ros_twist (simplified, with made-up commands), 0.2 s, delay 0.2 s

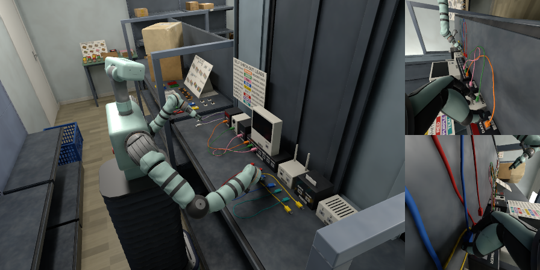R 560 -288 12, 71 -3 -71, 4 100 0, 6, tips 13 26 104, 13 53 105, 6 37 54. L 436 258 116, 67 17 -72, -25 97 0, 14, tips 13 -21 104, 13 -58 105, 5 -37 62. Base. Camera -10 -1087 882, 27 80 -53, 93 -36 -7

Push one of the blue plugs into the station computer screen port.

right_twist: {linear: {x: -0.001, y: 0.083, z: 0.102}, angular: {x: 0.04, y: 0.00, z: 0.03}}
right_gripper: {position: 0.000}
right_thumb: {thumb_x: 0.000, thumb_y: 0.000, thumb_z: 0.000}
right_index: {index_x: 0.000, index_y: 0.000, index_z: 0.000}
right_middle: {middle_x: 0.000, middle_y: 0.000, middle_z: 0.000}
left_twist: {linear: {x: 0.000, y: 0.000, z: 0.000}, angular: {x: 0.00, y: 0.00, z: 0.00}}
left_gripper: {position: 0.015}
left_thumb: {thumb_x: 0.000, thumb_y: 0.000, thumb_z: 0.000}
left_index: {index_x: 0.000, index_y: 0.000, index_z: 0.000}
left_middle: {middle_x: 0.000, middle_y: 0.000, middle_z: 0.000}
cmd_vel: {linear: {x: 0.000, y: 0.000}, angular: {z: 0.00}}
